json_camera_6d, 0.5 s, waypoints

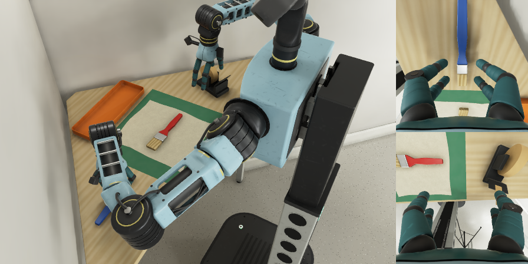R 35 -202 1388, 0 69 72, 50 -62 60, 112, tips 19 -66 131, 19 66 131, -19 66 131, -19 -66 131. L -249 159 1206, 0 69 73, -90 -32 30, 49, tips 19 32 131, 19 -33 131, -19 -32 131, -19 32 131. Base. Camera 1884, 0 -69 -72
{"right": {"position": [0.035, -0.202, 1.388], "rotation": [-0.867, -0.359, 0.345, 0.498, -0.624, 0.602], "gripper": 0.112, "thumb": [0.019, -0.066, 0.131], "index": [0.019, 0.066, 0.131], "middle": [-0.019, 0.066, 0.131], "ring": [-0.019, -0.066, 0.131]}, "left": {"position": [-0.249, 0.159, 1.206], "rotation": [-0.441, 0.653, -0.615, -0.897, -0.321, 0.303], "gripper": 0.049, "thumb": [0.019, 0.032, 0.131], "index": [0.019, -0.033, 0.131], "middle": [-0.019, -0.032, 0.131], "ring": [-0.019, 0.032, 0.131]}, "base": [0.000, 0.000, 0.000]}

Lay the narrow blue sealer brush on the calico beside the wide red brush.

{"right": {"position": [0.035, -0.202, 1.388], "rotation": [-0.867, -0.360, 0.345, 0.498, -0.625, 0.601], "gripper": 0.112, "thumb": [0.019, -0.066, 0.131], "index": [0.019, 0.066, 0.131], "middle": [-0.019, 0.066, 0.131], "ring": [-0.019, -0.066, 0.131]}, "left": {"position": [-0.269, 0.188, 1.179], "rotation": [-0.435, 0.649, -0.624, -0.900, -0.313, 0.302], "gripper": 0.050, "thumb": [0.019, 0.033, 0.131], "index": [0.019, -0.034, 0.131], "middle": [-0.019, -0.032, 0.131], "ring": [-0.019, 0.033, 0.131]}, "base": [0.000, 0.000, 0.000]}
